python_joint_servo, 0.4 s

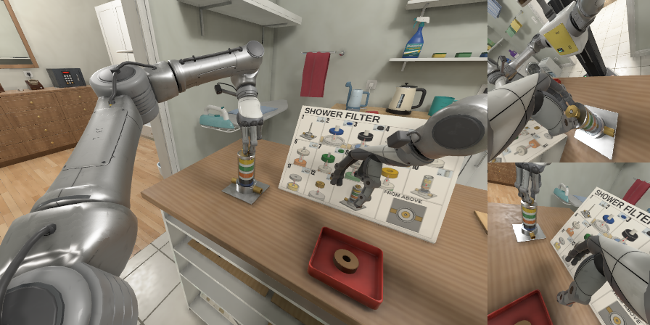R joints 84 40 -50 91 -95 72 -147, 581 67 1004, -16 20 -97, 76 64 1, 68, tips 12 9 134, 26 92 136, 7 93 136, -11 43 71. L joints 105 73 -87 76 148 -109 -98, 580 362 1044, 1 -1 -100, 68 73 0, 23, tips 15 -31 133, 26 -70 135, 6 -69 135, -11 -46 60. Torso joints 554. Head 35 28. Camera 131 54 1281, 72 51 -47, 58 -81 0
right.servo_j([1.474, 0.693, -0.879, 1.593, -1.653, 1.262, -2.559])
right.gripper.move(0.068)
right.move_thumb(0.012, 0.009, 0.134)
right.move_index(0.026, 0.092, 0.136)
right.move_middle(0.007, 0.093, 0.136)
right.move_ring(-0.011, 0.043, 0.071)
left.servo_j([1.833, 1.271, -1.510, 1.318, 2.585, -1.895, -1.717])
left.gripper.move(0.023)
left.move_thumb(0.015, -0.031, 0.133)
left.move_index(0.026, -0.070, 0.135)
left.move_middle(0.006, -0.069, 0.135)
left.move_ring(-0.011, -0.046, 0.060)
torso.move(0.554)
head.move(0.619, 0.487)

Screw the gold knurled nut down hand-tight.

right.move_thumb(0.011, 0.009, 0.134)
right.move_index(0.026, 0.093, 0.136)
right.move_middle(0.007, 0.092, 0.136)
right.move_ring(-0.011, 0.044, 0.071)
left.servo_j([1.829, 1.258, -1.504, 1.310, 2.578, -1.925, -1.741])
left.gripper.move(0.016)
left.move_thumb(0.015, -0.030, 0.133)
left.move_index(0.026, -0.071, 0.135)
left.move_middle(0.006, -0.069, 0.136)
head.move(0.616, 0.487)
